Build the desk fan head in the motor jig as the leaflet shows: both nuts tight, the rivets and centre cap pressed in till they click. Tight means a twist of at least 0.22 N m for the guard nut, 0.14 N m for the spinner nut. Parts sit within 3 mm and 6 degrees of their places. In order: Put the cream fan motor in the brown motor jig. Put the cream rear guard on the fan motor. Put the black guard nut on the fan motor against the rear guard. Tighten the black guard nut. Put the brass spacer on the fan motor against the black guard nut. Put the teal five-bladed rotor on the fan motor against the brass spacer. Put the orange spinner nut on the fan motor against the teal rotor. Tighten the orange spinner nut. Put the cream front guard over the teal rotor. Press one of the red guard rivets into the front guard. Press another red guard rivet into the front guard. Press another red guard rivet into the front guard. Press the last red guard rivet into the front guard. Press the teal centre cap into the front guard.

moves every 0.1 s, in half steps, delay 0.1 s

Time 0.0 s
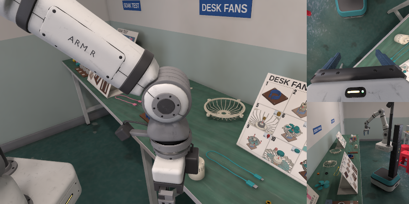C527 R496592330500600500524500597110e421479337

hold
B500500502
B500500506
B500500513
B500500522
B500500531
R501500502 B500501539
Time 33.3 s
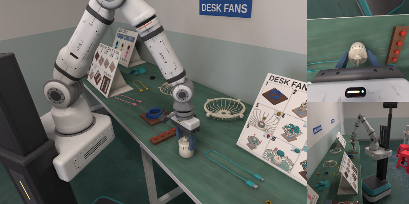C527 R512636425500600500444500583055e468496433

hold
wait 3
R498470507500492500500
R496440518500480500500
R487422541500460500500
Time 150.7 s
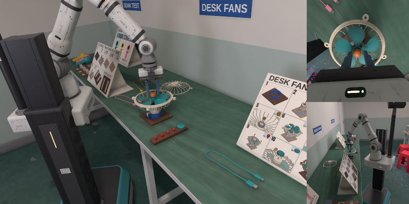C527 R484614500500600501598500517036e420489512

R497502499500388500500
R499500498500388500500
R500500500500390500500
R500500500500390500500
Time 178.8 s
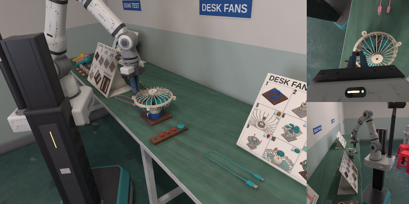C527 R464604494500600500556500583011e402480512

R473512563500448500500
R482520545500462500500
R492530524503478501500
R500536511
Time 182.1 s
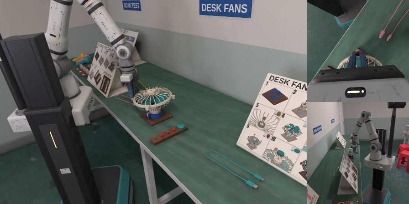C527 R457618506498600500523500597011e407481515

hold
R504498501
R508494499
R509492497
R509494497500500500515
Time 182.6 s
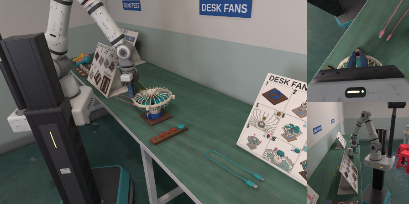C527 R457617506498600500523500597011e407481515

R506496498500500500513
hold
hold
hold
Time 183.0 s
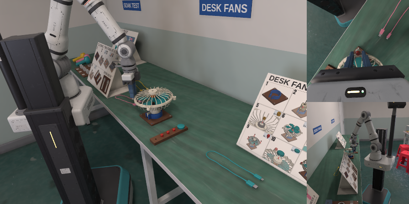C527 R459616505498600500523500597024e407481515

hold
R502476493
R505454485500498500500
R521456463499492498500
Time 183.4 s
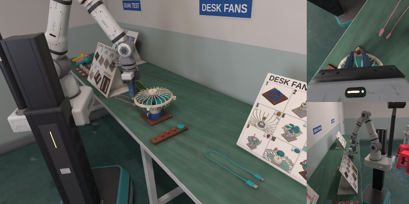C527 R459614504498600500523500597024e406481515

R537476442500486500500
R550496421500484500500
R553502411500482500504
R552504407500480500500
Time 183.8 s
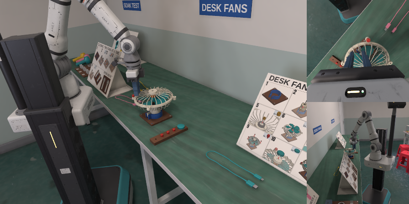C527 R466609492499600500514500599024e406481511

R553504409498480501500
R555510408498480501497
R555516410497480499500
R550534414499480498500
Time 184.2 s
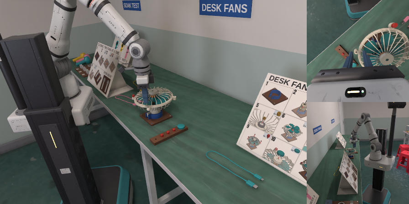C527 R477611474498600500500500600025e415487502

R546550420499480498500
R542564428499480498500
R540568435499482498500
R529574451499486498500
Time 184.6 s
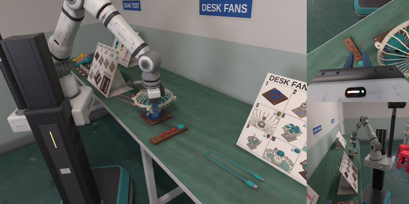C527 R486621458499600500486500599025e425498492

R516570469497492499500
R507546485497496499500
hold
R500500500
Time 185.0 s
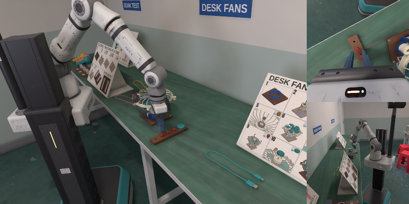C527 R490632452499600500481500598025e433508485

hold
hold
R500524500
R501546502502500499500
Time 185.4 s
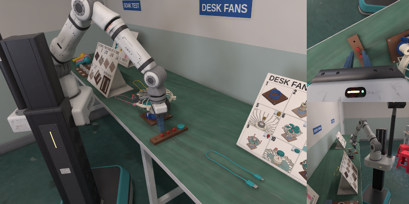C527 R490632452500600499481501598025e433508485

R501554502
R503540503
R501522502
hold
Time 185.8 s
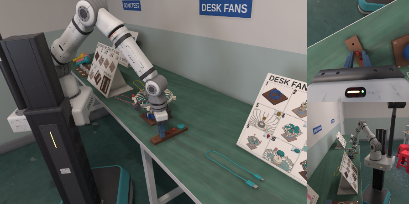C527 R490642453500600500481500598025e436513483

hold
R500498500500500500475
hold
hold
hold
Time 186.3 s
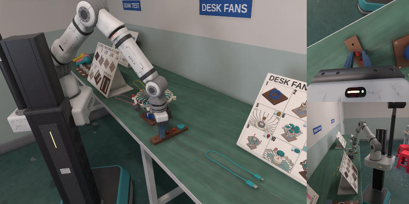C527 R490642452500600500481500598025e437513483

hold
hold
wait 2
R499472504500494500500
R496444508500488500500
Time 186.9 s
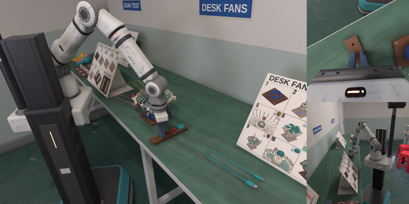C527 R490642452500600500481500598011e437513483

R490428520500472500500
R484432533500456500500
R479436542500440500500
R474434545500434500500
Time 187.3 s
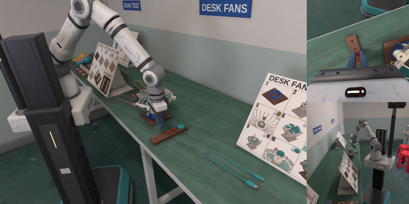C527 R488630456500600500463500593011e431505487

R470436547501432502500
R472438546501432502500
R474442547501432502500
R474442547500432500500
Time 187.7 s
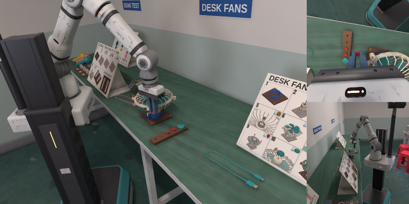C527 R483618465500600500425500567011e423494495

R474454547500438500500
R479470542500446500500
R489500527500466500500
R498522511
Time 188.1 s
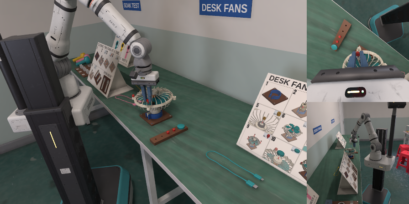C527 R478608474500600499404500529011e414487502

R501524502501496502500
hold
R500500500500500500500
hold
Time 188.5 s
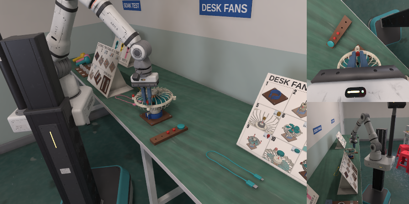C527 R477612475499600499402499522011e416488502

hold
R501500497
R502502493499500498500
R504506492
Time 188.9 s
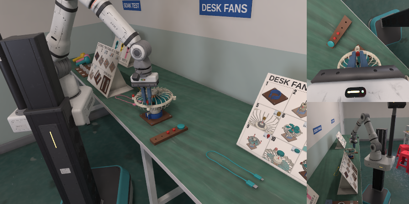C527 R477612475500600499403500522011e416488502

R502510495
R502510499
R500508500
R498506501
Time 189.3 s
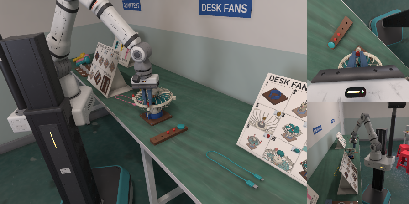C527 R478613474500600499403501522011e417489501

R498506501
R498504501
R497504499
R497506499
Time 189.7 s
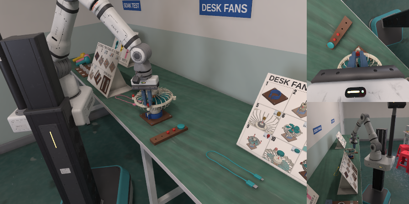C527 R478614474500600499403501522011e418489501

R500508500
R500510500
R499510498
R499512496
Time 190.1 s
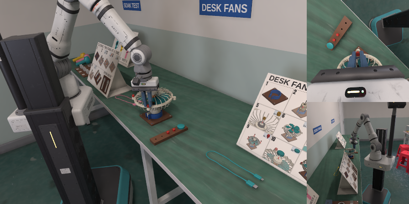C527 R477616474500600499403501522011e418490500

R498512494
R499512496
R499514498
R500516500
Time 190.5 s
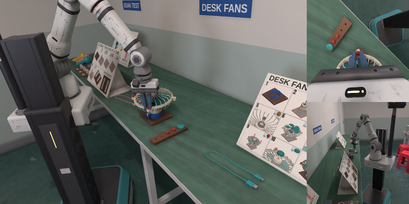C527 R477618473500600499403501522011e419491499

R503518501
R503520503
R503500501
hold
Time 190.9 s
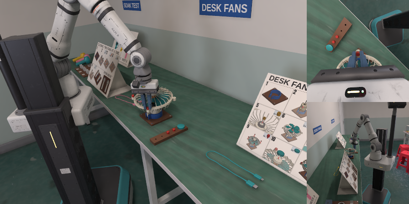C527 R477618472500600499403501522011e420491499

hold
hold
hold
R501498504
R504494505
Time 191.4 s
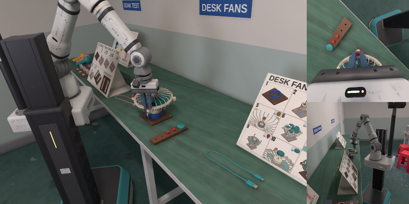C527 R477618473500600499403500522011e419491499

R503494509
R503494508500500500514
R500496506500500500513
hold
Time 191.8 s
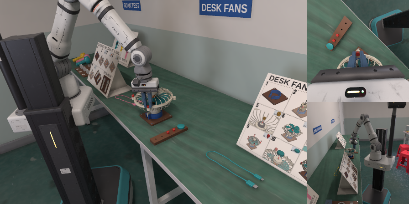C527 R478617474500600499403500522013e419490500

hold
hold
hold
R501476497500502500500
R502454493500504500500
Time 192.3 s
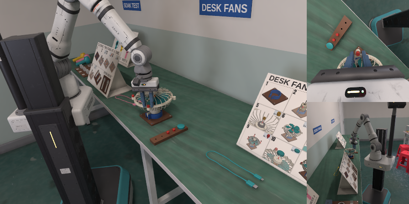C527 R478617474500600499403501522024e419490500

R512458485500514500500
R520482480500522500500
R531506474500530500500
R532518472500536500500
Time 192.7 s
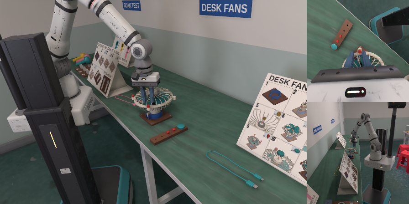C527 R480610472500600499405501531024e417489500

R530526472500538500500
R530532472500538500504
R530532472500538500500
R529532473500538500500
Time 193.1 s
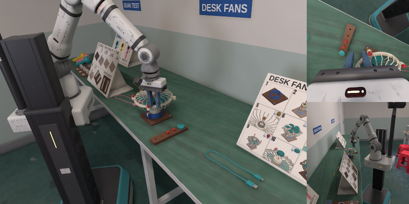C527 R486615466500600499415500553024e423494496

R529534475500536500497
R529536475500536500500
R529536475500536500500
R527538475500534500500
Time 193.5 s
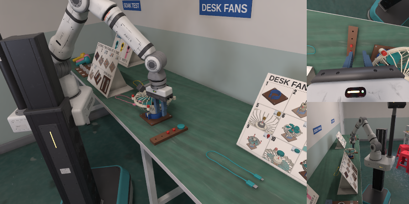C527 R492621461499600500432500573025e430501492

R522546479499526498500
R516550486499518498500
R508536493
hold
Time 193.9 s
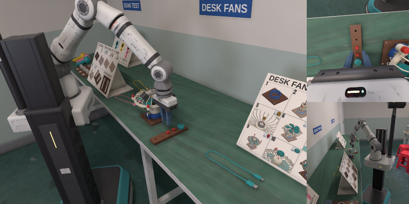C527 R496630457499600500447500585025e435509488

hold
hold
hold
R498522501
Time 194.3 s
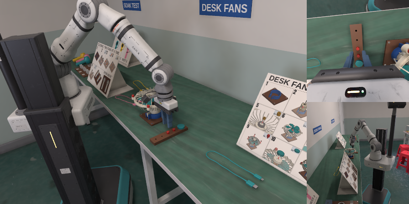C527 R497632457500600500448500586025e436510487

R496544499
R496554499
R499542498
R499524498
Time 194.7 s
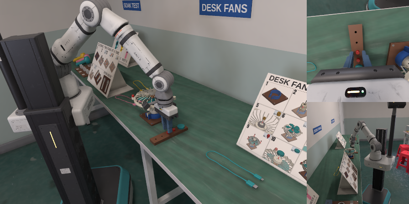C527 R496640456499600500448500585025e439514486

hold
hold
R499500503500500500475
hold
hold
